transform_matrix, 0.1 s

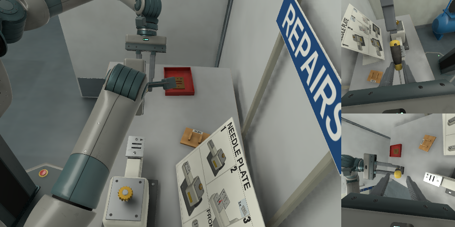R 508 195 319, -17 69 -70, 17 -68 -71, 60. L 489 280 240, 16 -65 -74, -97 -23 0, 27. Base. Camera 724 -343 870, -15 64 -75, 96 27 4
right matrix: 0.972 0.167 -0.166 0.508 0.236 -0.682 0.692 0.195 0.003 -0.711 -0.703 0.319; gripper: 0.060
left matrix: 0.172 -0.972 0.159 0.489 -0.723 -0.234 -0.650 0.280 0.669 -0.003 -0.744 0.240; gripper: 0.027
base: 0.000 0.000 0.000

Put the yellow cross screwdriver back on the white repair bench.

right matrix: 0.972 0.167 -0.167 0.518 0.236 -0.683 0.691 0.160 0.001 -0.711 -0.703 0.334; gripper: 0.068
left matrix: 0.173 -0.972 0.159 0.489 -0.723 -0.234 -0.650 0.280 0.669 -0.003 -0.744 0.240; gripper: 0.000
